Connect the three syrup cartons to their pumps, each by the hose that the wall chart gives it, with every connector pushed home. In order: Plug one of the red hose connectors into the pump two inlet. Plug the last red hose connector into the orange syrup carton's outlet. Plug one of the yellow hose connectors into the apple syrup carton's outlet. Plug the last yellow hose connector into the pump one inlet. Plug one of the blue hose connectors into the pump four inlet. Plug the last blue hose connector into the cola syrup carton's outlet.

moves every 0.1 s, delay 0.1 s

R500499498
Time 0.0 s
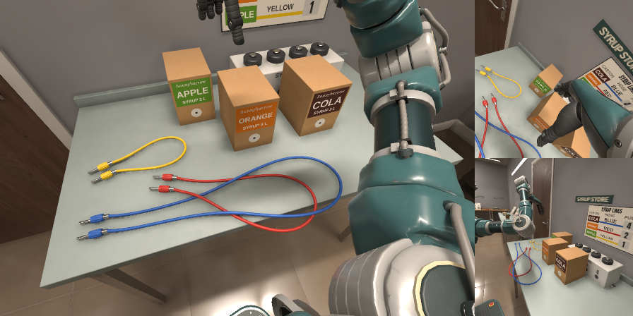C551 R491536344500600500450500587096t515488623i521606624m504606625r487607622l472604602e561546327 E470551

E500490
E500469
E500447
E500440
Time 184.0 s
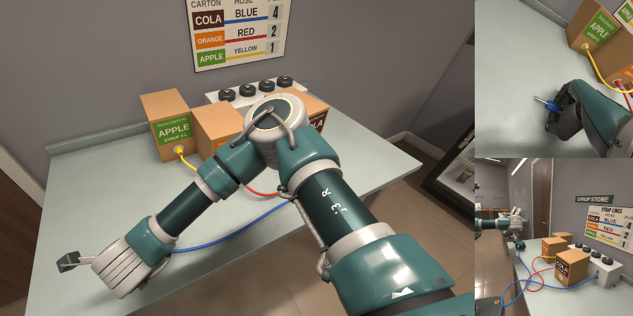C543 R444640306491600499492500600006t518531606i518560608m507544574r490540566l479539560e515555317 E489543

R500499498t502520489i504482488r500500497l501500497
R499489498499501500500t503521488i505481487m500500497
R499476499499503500500t503522488i505479487m500500497r500500497l501501497
R501462501499505500500m500500497r500500497
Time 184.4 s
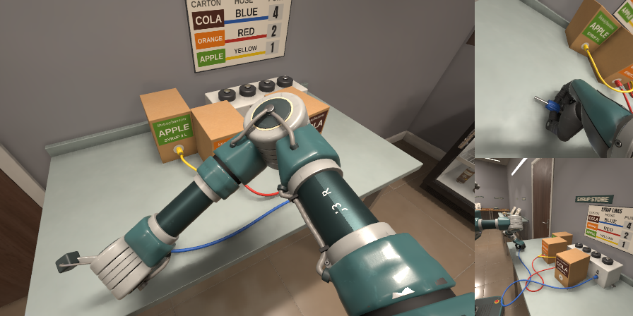C543 R444637305491600498493501600003t518533605i518559607m507544571r490540563l479539557e516552317 E489543

R505453503498507499500m500500497l500500498
R511450507497508499500i505479486m500500497r500500497l500500498
R518452511497509500500
R527460518497510500500m500500497r500501497l500501498
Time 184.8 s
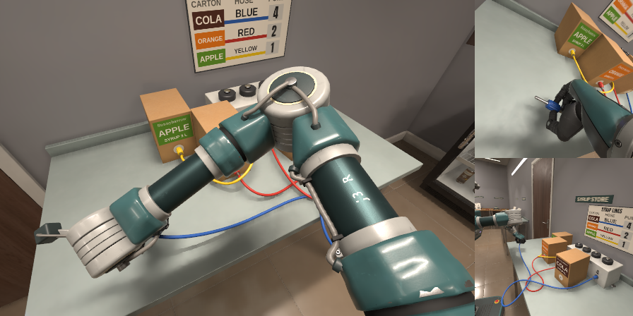C543 R448618308491600496504504600002t518534605i518559608m507544567r490540560l479540554e524541317 E489543

R534469523497510500500
R539478527497509500500i505479485m500500497l500501498
R542484528497509500500m500501498r499501498
R543489528497509500500
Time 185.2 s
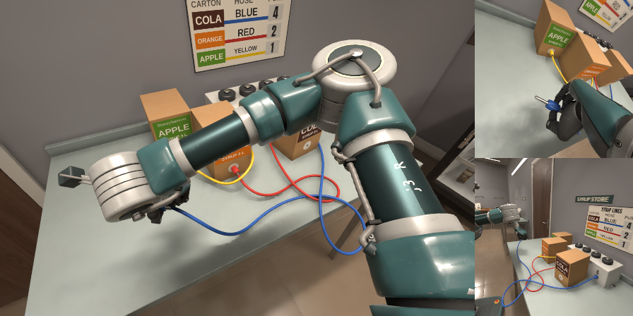C543 R462606318490599493518508598002t518534605i518559608m507544564r490541557l479541552e543536316 E489543

R543490528498509500500
R544492527498508500500r500502499l500501499
R544493527498508500500
R544494526497509500500
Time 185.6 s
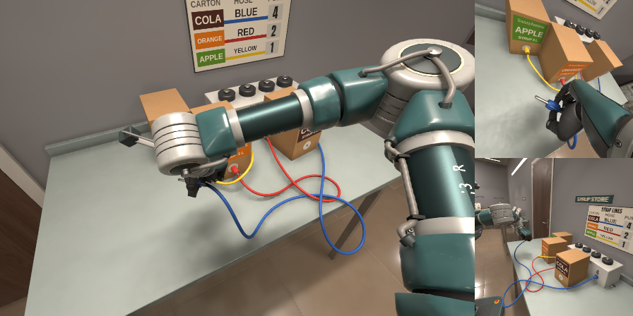C543 R481602330488599491530513595003t518534605i518559608m507545563r490543556l478542551e563536313 E489543

R544495526497509500500
R545496525498509500500e538503484
R547497524498509501500e536503482
R548498523498508501500
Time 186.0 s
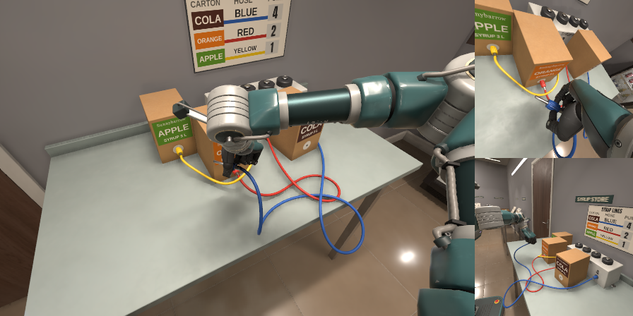C543 R500600341486598488542517589003t518534605i518559608m507545563r490543555l478542551e579538306 E489543

R548498523498508501500
R548499523498509500500
R549501522498509500500
R549503519498509501500
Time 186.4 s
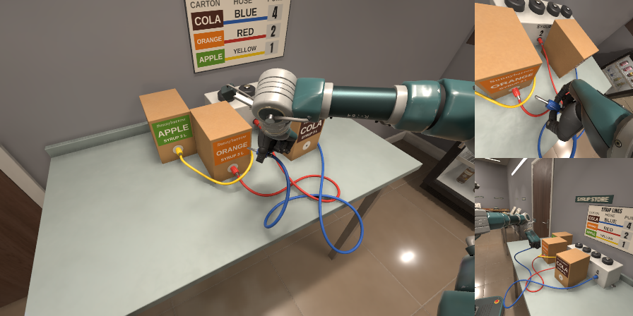C543 R521600352482598487553521583003t518534605i518559608m507545563r490543555l478542551e591542298 E489543

R549505517498509501500
R550508514498509501500e521508481
R550511512498509501500e520509481
R550511511499509502500e518510482
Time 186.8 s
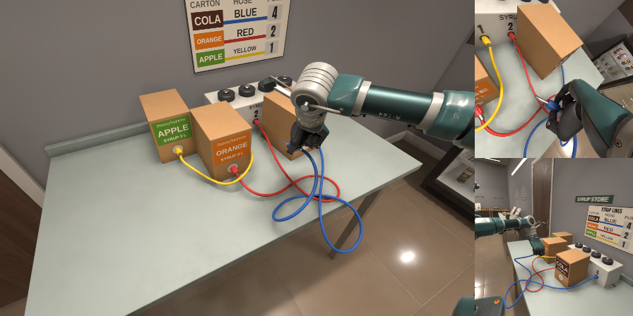C543 R542603359478597486562525574003t518534605i518559608m507545563r490543555l478542551e600546290 E489543

R549512509499509501500e515510484
R549514508498509501500e513509485
R549517508498509502500
R545524507498510502500
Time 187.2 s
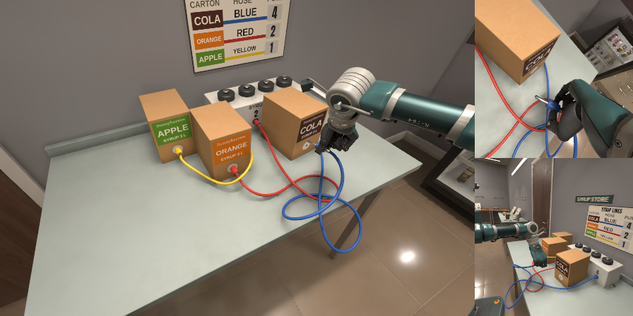C543 R563609363474596486571529565003t518534605i518559608m507545563r490543555l478542551e606549284 E489543

R538532506498512502500
R521539506498512502500
R505542507499510502500
R494533509500506501500
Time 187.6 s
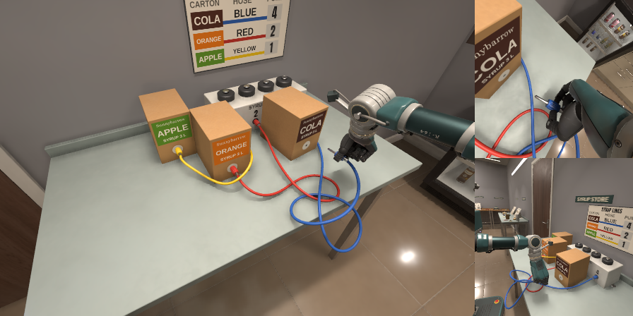C543 R576623367468594487579534551003t518534605i518559608m507545563r490543555l478542551e605554285 E489543

R492520510
R495508506
hold
hold
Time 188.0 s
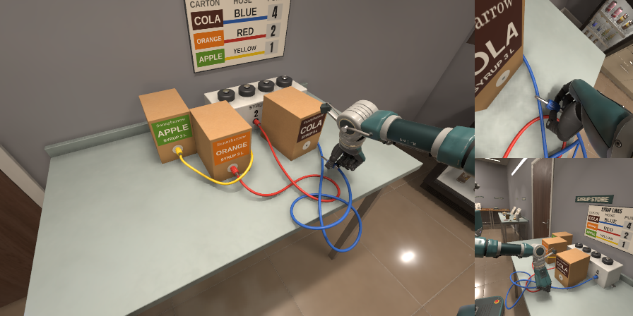C543 R574631370467594488580534548003t518534605i518559608m507545563r490543555l478542551e603556289 E489543

hold
hold
hold
R498499499
hold
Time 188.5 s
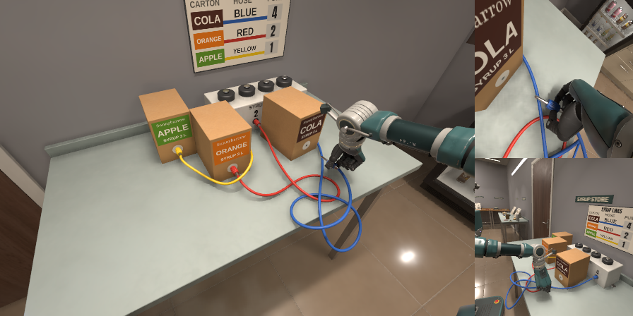C543 R574631370467594489581534548003t518534605i518559608m507545563r490543555l478542551e603556289 E489543

Rt502520489i505478484m500500499
hold
hold
R495498507
